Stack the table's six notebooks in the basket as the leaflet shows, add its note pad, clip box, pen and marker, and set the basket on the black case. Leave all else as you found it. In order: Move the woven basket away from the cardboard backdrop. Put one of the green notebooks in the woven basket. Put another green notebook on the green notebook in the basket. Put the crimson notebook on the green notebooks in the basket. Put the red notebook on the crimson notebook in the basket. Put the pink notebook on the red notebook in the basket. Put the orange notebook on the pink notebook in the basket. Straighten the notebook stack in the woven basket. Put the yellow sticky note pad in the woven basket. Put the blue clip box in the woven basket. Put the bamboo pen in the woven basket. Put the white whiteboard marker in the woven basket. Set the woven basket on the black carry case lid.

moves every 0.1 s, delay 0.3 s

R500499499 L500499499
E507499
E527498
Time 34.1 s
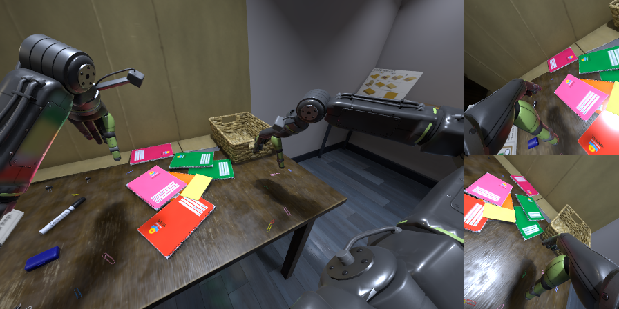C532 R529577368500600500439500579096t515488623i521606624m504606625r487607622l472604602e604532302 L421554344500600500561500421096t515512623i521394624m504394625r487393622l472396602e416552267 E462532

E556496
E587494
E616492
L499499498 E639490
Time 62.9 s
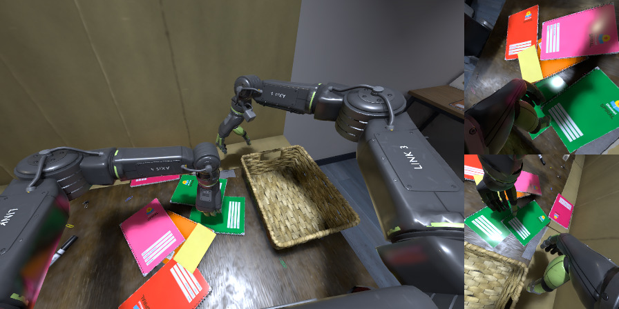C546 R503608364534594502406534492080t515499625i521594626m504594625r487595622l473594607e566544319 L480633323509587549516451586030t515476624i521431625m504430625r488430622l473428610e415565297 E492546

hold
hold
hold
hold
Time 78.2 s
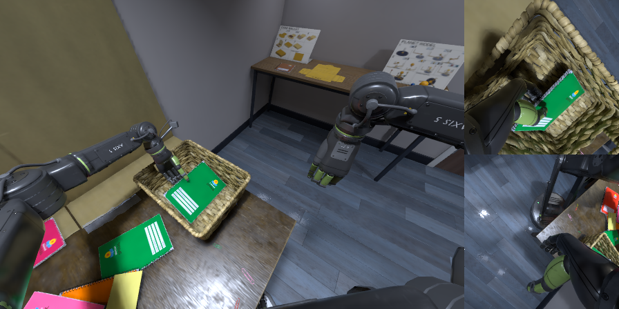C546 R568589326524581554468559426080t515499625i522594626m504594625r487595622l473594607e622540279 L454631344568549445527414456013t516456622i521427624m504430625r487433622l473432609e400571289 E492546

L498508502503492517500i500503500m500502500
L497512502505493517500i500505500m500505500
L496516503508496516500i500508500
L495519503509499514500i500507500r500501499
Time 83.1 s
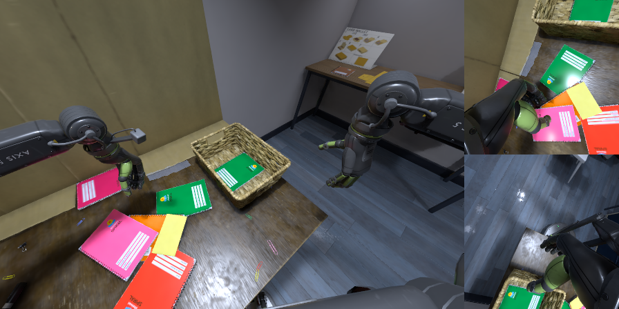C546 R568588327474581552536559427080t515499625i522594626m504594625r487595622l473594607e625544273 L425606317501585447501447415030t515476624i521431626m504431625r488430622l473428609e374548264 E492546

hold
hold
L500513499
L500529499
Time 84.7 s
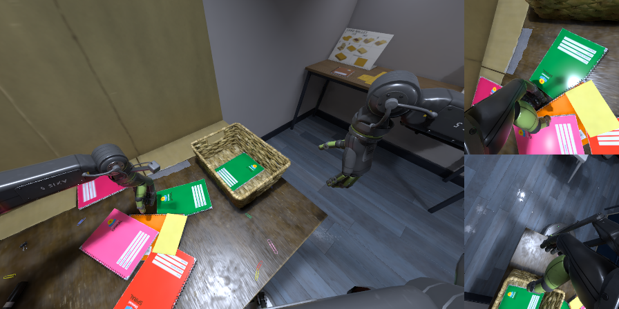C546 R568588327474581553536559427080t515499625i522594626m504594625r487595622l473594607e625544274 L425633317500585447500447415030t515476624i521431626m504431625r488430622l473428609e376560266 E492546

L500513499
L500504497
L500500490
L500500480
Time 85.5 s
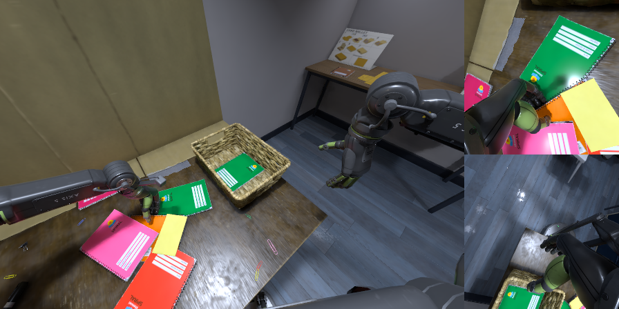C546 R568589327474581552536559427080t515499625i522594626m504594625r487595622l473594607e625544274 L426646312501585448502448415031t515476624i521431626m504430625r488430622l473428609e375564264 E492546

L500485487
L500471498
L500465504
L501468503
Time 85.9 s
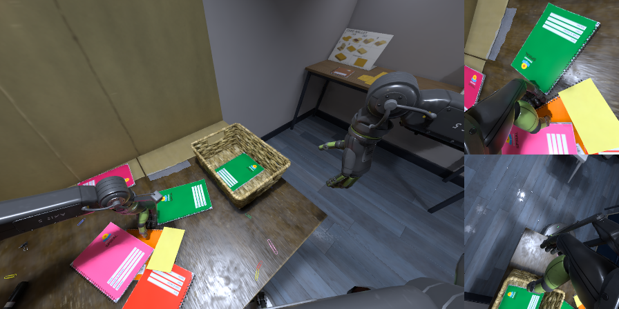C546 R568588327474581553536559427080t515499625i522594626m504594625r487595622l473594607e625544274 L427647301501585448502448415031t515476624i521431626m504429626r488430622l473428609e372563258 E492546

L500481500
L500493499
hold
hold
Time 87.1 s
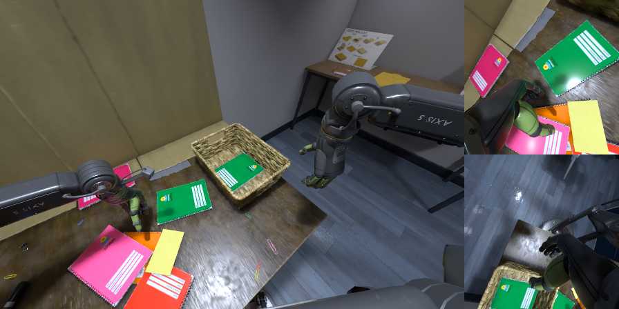C546 R546588325478583552533556424053t515511625i521580626m504579625r487580622l472579609e611535294 L424633307525586455543449425076t515499625i521407626m504409626r488409623l473405607e371558256 E492546

R441525493499503500500t500507499i500495499m500497499l500498500 L494499511501459502500
R444529494499502501500t500504500i500497500m500498500 L495499511501458502500
R445533494499502501500t500509498i500495499m500497499 L495499511500458502500
R446535495499502501500t499500500i500501500m500501500 L496499511500458502500
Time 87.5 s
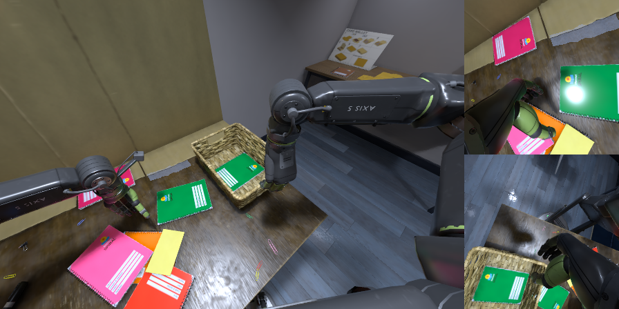C546 R520594322482584551530554421036t515520625i521572626m504571625r487572622l472572609e587533311 L422633314544587479579451463079t515500624i521406626m504406625r488406622l473405607e372559258 E492546

R447535495499502500500t500499500i500501500m500501500e442517515 L496498512500458502500
R448535494500502500500m500501501 L496498512500458502500
R448535492500502501500 L498498512499458502500
R448535491499502501500 L500499512499458502500e510502517
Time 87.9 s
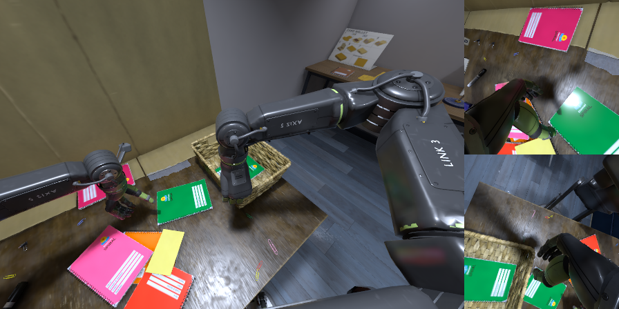C546 R493610320484586549527552419029t515525624i521569625m504570625r487570622l472572609e562539320 L419633321544589512586454523079t515500624i521406626m504406625r488405622l473405607e375561263 E492546

R449534492 L504499514499459502500e512502519
R452533494500501501500e453544491 L507499515499459501500e514504520
R462529496500502501500e465551489 L510499516499458501500
R475525498e478544489 L512500517499458501500
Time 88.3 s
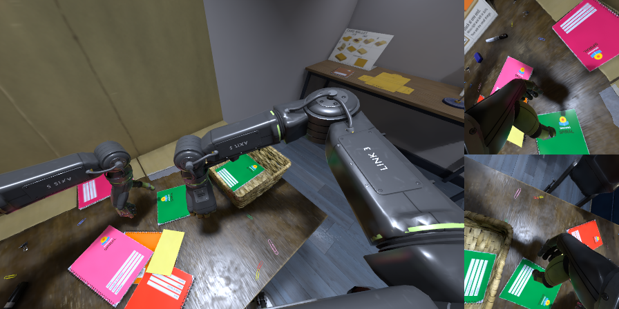C546 R474624316486586549525551417030t515524624i521569625m504570626r487570622l472572609e538550320 L418633326530590531562456565079t515500624i521406626m504406625r488405622l473405607e379562270 E492546

R488514500e488525493 L513500517498458500500
R497504500500500500500 L512499517498459500500
L512498518499459500500
L512498518499458500500
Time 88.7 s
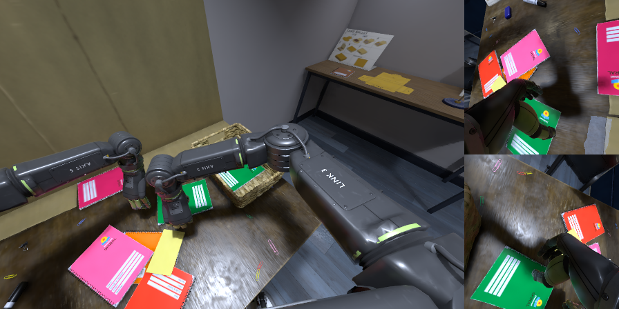C546 R459636314487587548523550416030t515524624i521569625m504570626r487570622l472572609e528567316 L421633334506591541512459590079t515500624i521406626m504406625r488405622l473405607e386565278 E492546

L512499517499458499500
L512500517499459499500
L512500518499459499500
L512499519499458499500
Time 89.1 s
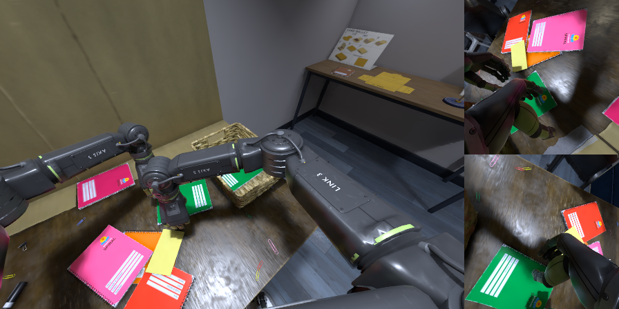C546 R458636315487587548523550416030t515524624i521569625m504570626r487570622l472572609e527567316 L425633343480592532450462578079t515500624i521406626m504406625r488405622l473405607e393567284 E492546

L511499519500459499500
L510499519500461499500
L508499516500467499500
L506499511500475499500
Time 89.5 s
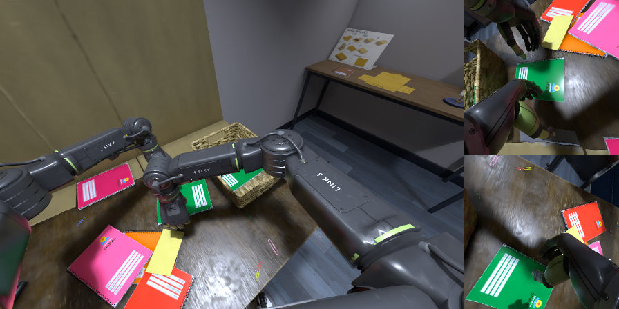C546 R458636315487587548523550416030t515524624i521569625m504570626r487570622l472572609e527567316 L429633349468593516417464542079t515500624i521406626m504406625r488405622l473405607e398568288 E492546

L504499505501486499500
hold
hold
hold
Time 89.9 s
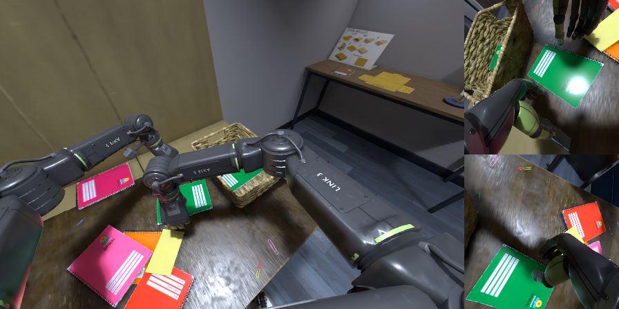C546 R458636315487587548523550416030t515524624i521569625m504570626r487570622l472572609e527567315 L432634355466594500406466501079t515500624i521406626m504406625r488405622l473405607e401569290 E492546

hold
R502499500
L502498499
hold
R501499500
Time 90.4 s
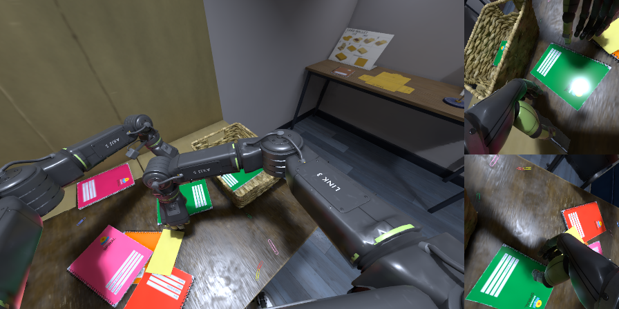C546 R458636315487587548523550416030t515524624i521569625m504570626r487570622l472572609e527567316 L432634355466594500406466500079t515500624i521406626m504406625r488405622l473405607e400569290 E492546

L501499499
hold
R503506501496500500500e501511498 L503506499
R506519506490500498500e501528494 L507520500500500501500
R507528508488500497500e499536490 L508529501
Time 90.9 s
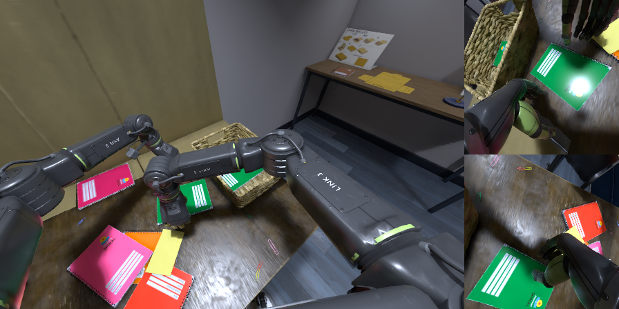C546 R458636315487587548523550416030t515524624i521569625m504570626r487570622l472572609e528567316 L432634355466594501406466501079t515500624i521406626m504406625r488405622l473405607e400569290 E492546

R505528504e497529490 L505528500e512511504
R501519503498499500500e496515492 L501519498500500500500
R498508506 L501508496
R498502509 L502501494
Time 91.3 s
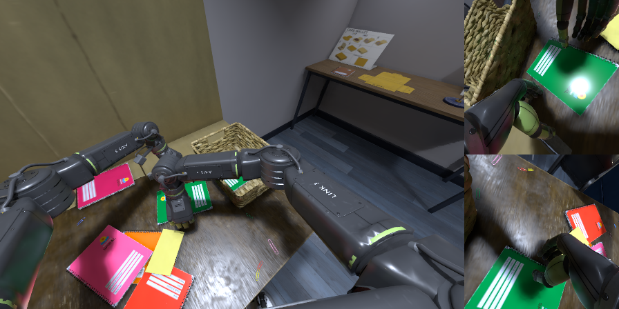C546 R460647317490593536524538411030t515524624i521569625m504570626r487570622l472572609e528579312 L434645356465594500406465501079t515500624i521406626m504406625r488405622l473405607e404574291 E492546

R497501511 L502500494
R498501509 L502500496
hold
R501497503507501502500m500498499 Li502497499
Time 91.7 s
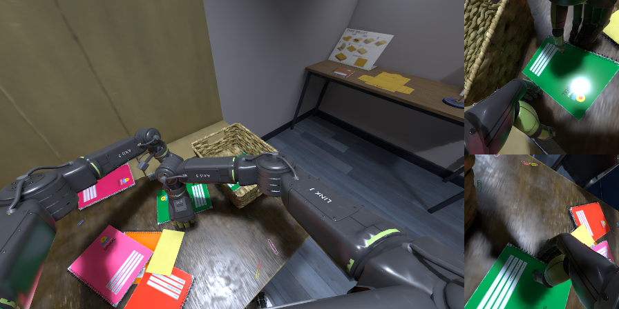C546 R459649320490593535525537410030t515524624i521569625m504570626r487570622l472572609e525580311 L434647355466594500406466500079t515500624i520407626m504406625r488405622l473405607e404575291 E492546

R502489500517501504500m500497499r500499500e515498507
R502479498527501506500i500498500m500495499e520503507 Li502496499
R500470497533503509500r500498499e517504505 Li503495500
R499466500533503510500i500498500m500493498r500497499e511504502
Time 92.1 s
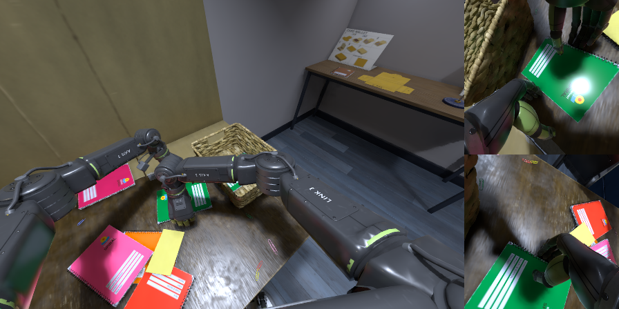C546 R459647321488589544524546415033t515524624i521571625m504573626r487572622l472572609e528579312 L435647355466594500406466500078t515500624i519408625m504406625r488405622l473405607e404575290 E492546

R498466506529500509500i500498500m500492498e506498502 Li504494500m500499500
R498469512526497508500m500491498e504491504
R498473515524494507500m500492499e507495503 Li505494499
R496483513518493505500e506503500 Li505494499
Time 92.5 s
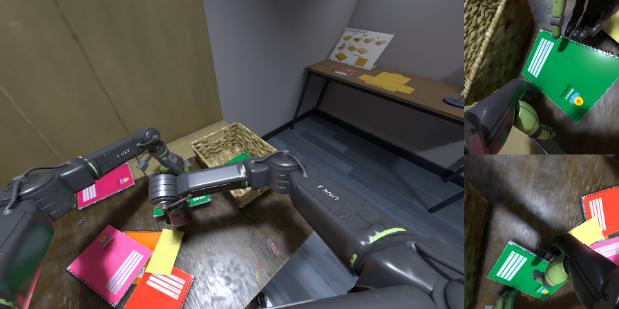C546 R458631322477556580515583446030t515524624i521567625m504571625r487569621l472572609e533580314 L434646355465594501406465499078t515500624i518408626m504406625r488405622l473405607e403574290 E492546

R494496509510495503500i500501500m500499500r500501500e502506499
R494503507498498499500m500501500
R496502506484500494500m500502500
R497499507476501492500m500502501e492487502
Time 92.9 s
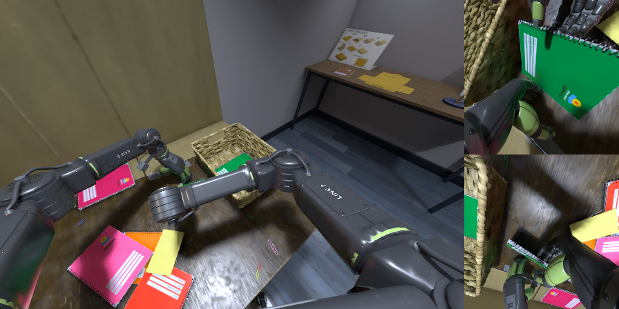C546 R456625327468537587513593466027t515524624i521568625m504565624r487569621l472572609e534580314 L435646354466594500406466500080t515500624i522405625m504405625r488405622l473405607e403574290 E492546

R498500508474501491500m500502501
R498499506480501494500m500502501 Li500497499
R499499501490500497500
R501499499m500501500 Li499498500
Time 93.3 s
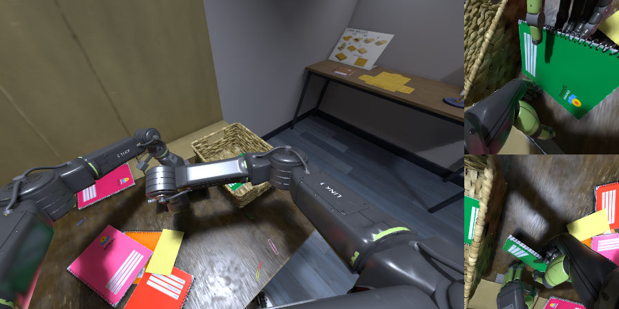C546 R454627330474564573522577440029t515524624i521569625m504568625r487570621l472572609e531576314 L435646354466594500406466500080t515500624i523404625m504405625r488405622l473405607e403574290 E492546

hold
hold
Li499498500
Rt500505500i500494500m500494500r500496500l500495500
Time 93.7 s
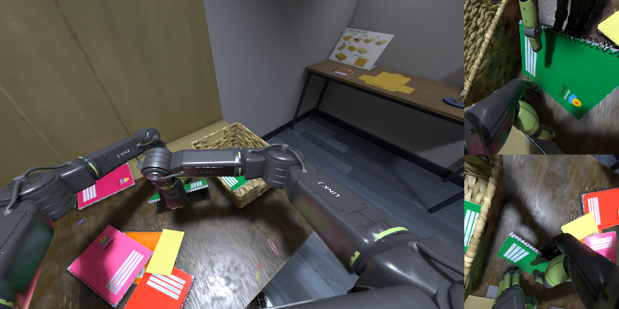C546 R454628330476571567524571433030t515524624i521569626m504570626r487570621l472572609e529576314 L435646354466594500406466501080t515500624i522405625m504405625r488405622l473405607e403574290 E492546

hold
Ri500494500m500494500r500496500l500495500 Li499499499
Rt500504500i500494500m500494500r500496500l500495500
Rt500504500i500494499m500494499r500496500l500495500
Ri500493499m500494499r500496500l500495500
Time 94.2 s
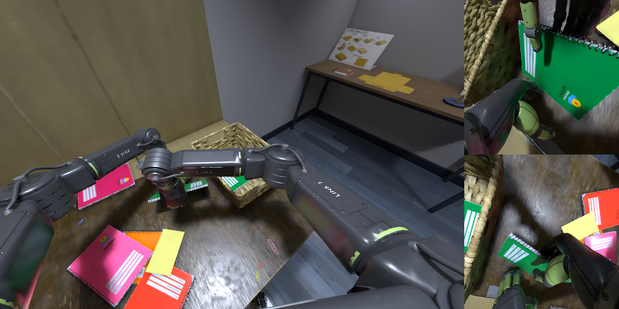C546 R454628330476571567524571434021t515528624i521565626m504565626r487566621l472568609e529576314 L435646354466594500406466501080t515500624i522405626m504405625r488405622l473405607e403574290 E492546

Rt500504500i500494500m500494500r500496500l500495500
Rt500504500m500495500r500496500l500495500 Li499499500
Rt500504500i500495500m500495500r500496500l500495500
Rt500504500i500494500m500499500r500496500l500495500
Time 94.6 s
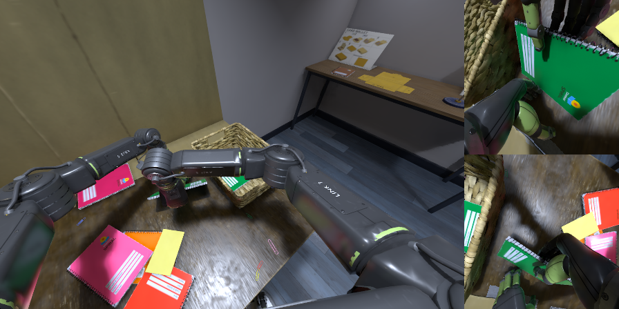C546 R454628330476571567524571434011t515532624i521558625m504558625r487562621l472562609e529576314 L435646354466594500406466501080t515500624i521405625m504406625r488405622l473405607e403574290 E492546

Rt500506498i500496498m500498499r500491500l500493500
Rt501518493i499491495m500495497
Rt503528487i498485492m501492495 Li500500501
Rt503530486i498484493m501492496r501495498
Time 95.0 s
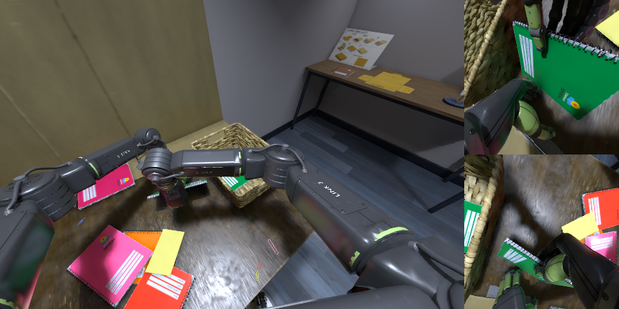C546 R454628330476571567524571434005t515534625i521554627m504555626r487556621l472555609e529576314 L435646354466594500406466501080t515500624i521405625m504406625r488405622l473405607e403574290 E492546

Ri499483493m501492496r501494497
hold
Ri501482492
hold
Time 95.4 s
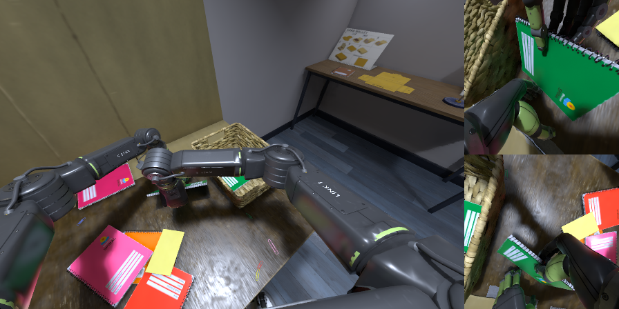C546 R454628330476571567524571434002t515537624i518554625m504554625r487552622l472551609e529576314 L435646354466594500406466501080t515500624i521406626m504405625r488405622l473405607e403574290 E492546

hold
R500484499i493485493r501496498e500484505 L498485507i499499499
R498467498500500501500i492485493m500495498e498472507 L493470512500501501500
R494452495e493460506 L483456502501507502500i500500499
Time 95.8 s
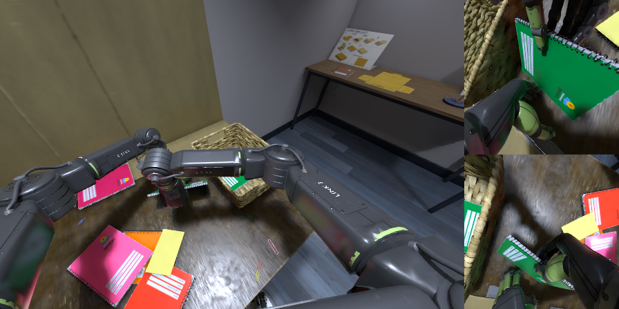C546 R454628330476571567524571434002t518536624i528553625m505553624r487551621l472551609e529576314 L435646354466594500406466501080t515500624i521406626m504405625r488405622l473405607e403574290 E492546

R490444492e488450503 L471452483501514504500
R490438490i495483492m500494497 L464455465501520506500i501501500
R497438492501498500500 L463462454501522506500
R520450503503495500500e520450504 L464464449501523506500
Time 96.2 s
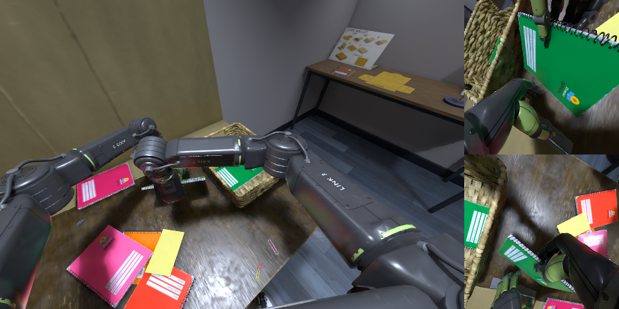C546 R451610328476571567523571433002t516536624i524554626m504553625r487551621l472551609e527560316 L427631354463593504408463510080t515500624i521405625m504405625r488405622l473405607e398566288 E492546

R543463516505493500500e544449508 L467461448501525507500
R559477527506493500500e559471509 L475458446502527507500i502498500
R563489531506492501500t503529487m501489496r502491496l501498499 L483456444503528507500
R562496531507492501500 L490456443504529507500i500499500
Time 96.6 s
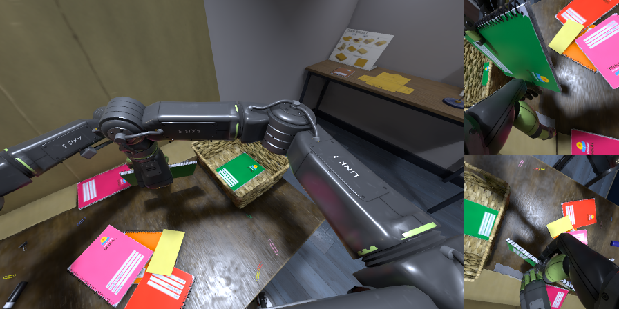C546 R455590328472570566528572436004t516536624i516554625m503556625r486555622l472551609e535540318 L414616338460590519417456535079t515500624i520408625m504406625r488405622l473405607e381557272 E492546

R560499528506491500500t501523489i503480491r501497499 L495457446505529506500
R559501528507489500500t500523489i503479491r500500501e563513494 L498464454504524504500
R559504529508486500500 L500472465503518503500
R556509532509484501500t497524488i498481491m501494496r500498499 L501484481501510502500
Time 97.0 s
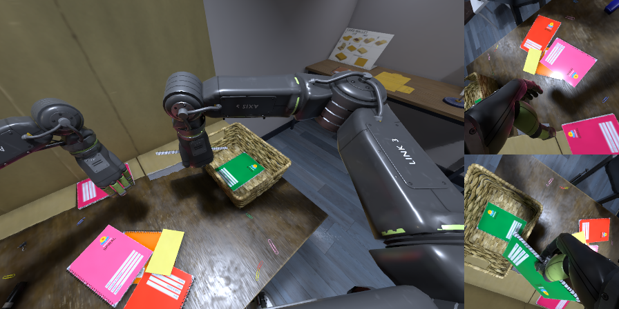C546 R483586342462564567537577448000t518540623i518555626m504552625r488548620l473550608e562539320 L406595313465583544447444564080t515500624i521406625m504405625r488406622l473405607e370551251 E492546

R551513533509482501500 L501494494500504501500
R542513529508483501500
R532510522507486502500
R518504511505492501500t498524489i502480491
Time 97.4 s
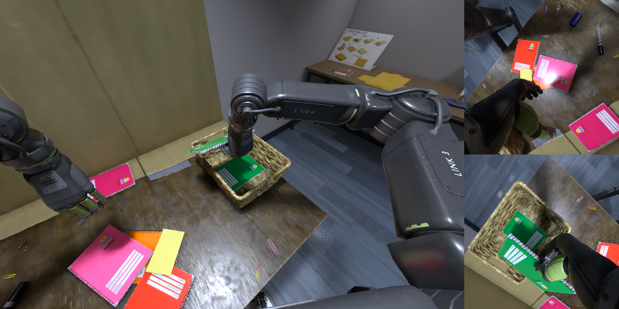C546 R503589354448556564545582465000t518539623i519554626m504552625r488550621l473550608e589546313 L406588304471580552460441570080t515500624i521406625m504405625r488405622l473405607e367549244 E492546

R507500502
L500499498
Rt497525489i498482492m500494498
Rt497526488i497484493
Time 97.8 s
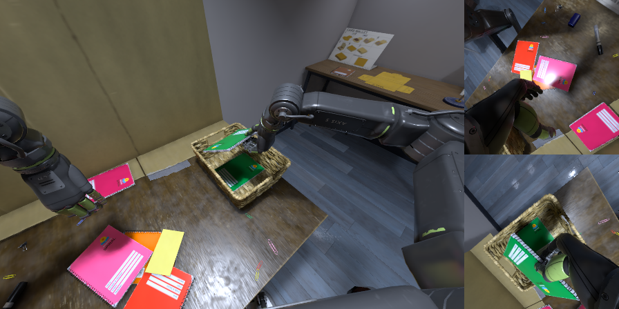C546 R513592362436550559548585480000t517539623i520554626m504552624r487549621l473550608e598550308 L406588304471581552461441570080t515500624i521406625m504405625r488406622l473405607e367549243 E492546

hold
R501506499500503500500
R501518499501508500500t503526488i502482492r501496498
R502530499501512499500
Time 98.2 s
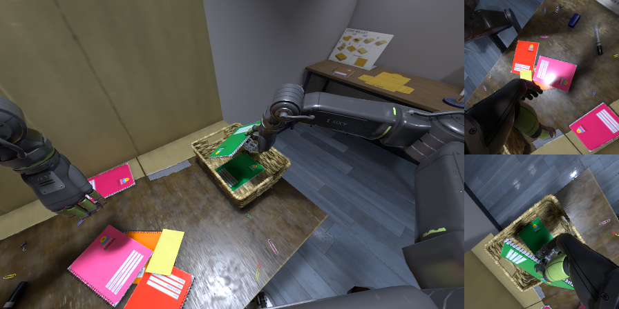C546 R514593362437550559548585480000t514538624i520553625m504552625r487551621l473550608e598550308 L406588304471581552460441570080t515500624i521406625m504405625r488406622l473405607e367549243 E492546

R501537499501514499500e491513506
R501542499501512499500i498485493r501496498
R502543498501508499500
R503543497
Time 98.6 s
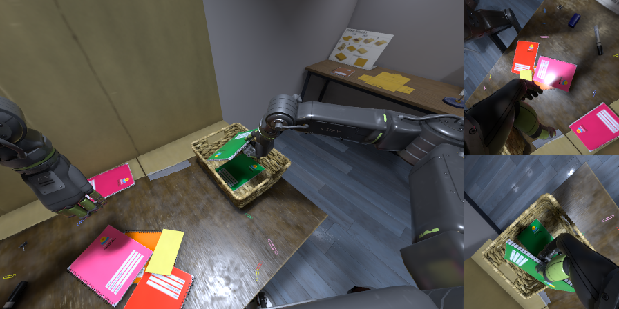C546 R514604362447550568546585473000t514537624i523552625m504552625r487551621l473550608e595554310 L406588304471581552460441570080t515500624i521406625m504405625r488406622l473405607e367549244 E492546

R503542498500502500500t503527488i501483492r500497499
R502537499
R501527499
R501515499t504527488i503482492
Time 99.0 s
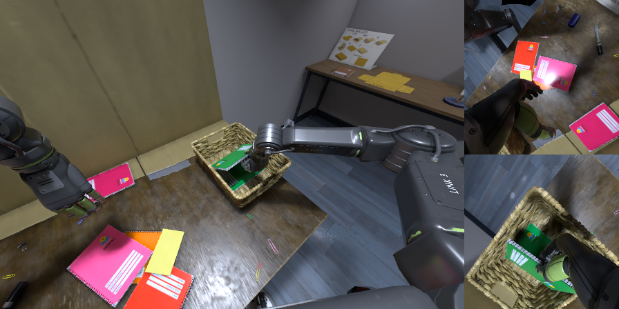C546 R515621362453550573545584470000t513538624i518553625m504552625r488550621l473550608e593563310 L406587304471581552460441570080t515500624i521406625m504405625r488405622l473405607e367549244 E492546

R501505499
hold
Rt504526488i502481491
hold
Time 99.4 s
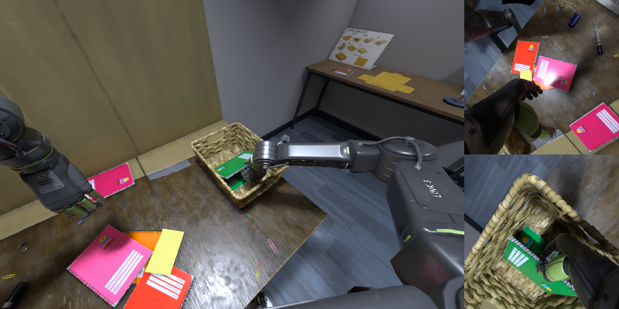C546 R515631362454550573544584470000t513539623i517554625m504553625r487550621l473550608e591567310 L406587304471581552460441570080t515500624i521406625m504405625r488405622l473405607e367549244 E492546

R500499499t501514495i501490496m500497498r500499499
Rt498500500i495499499m500501500r500499500
Rt497498500i494502500m500503501r500502500l500502500
R501499500t498496499i496504499m500504500r500504500l500505500
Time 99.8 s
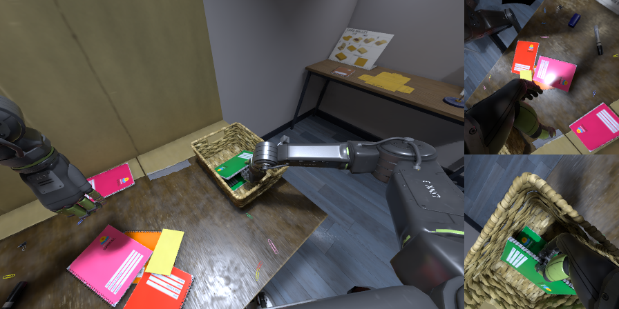C546 R515631362454551573544584470000t516538624i523553626m504552625r487550621l473550608e592567310 L406588304471581552460441570080t515500624i521406625m504405625r488405622l473405607e367549244 E492546

Rt499490499i498511499m500514501r499516501l499516501
Rt500490500i500512499m500511499r501510500l499513501
Rt501494501i503511500r501509500l498512500
Ri504507500m500502500r501505500l500506500
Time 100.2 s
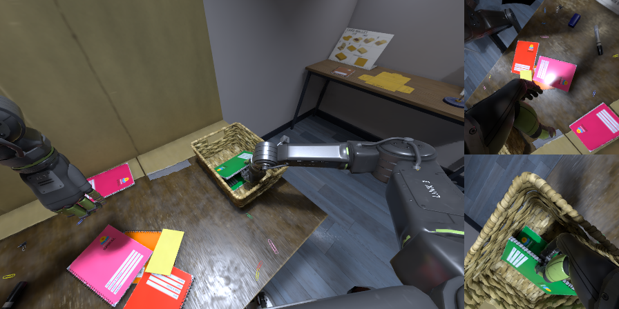C546 R515631362454551573544584470011t514533623i517560625m504558626r487556621l473556609e591567310 L406588304471581552460441570080t515500624i521406625m504405625r488406622l473405607e367549244 E492546

R501500499497500500500i503503500
R502502500490502501500i502498500e496494503
R502503501485503502500i501496500
R502504500482503501500i500496500
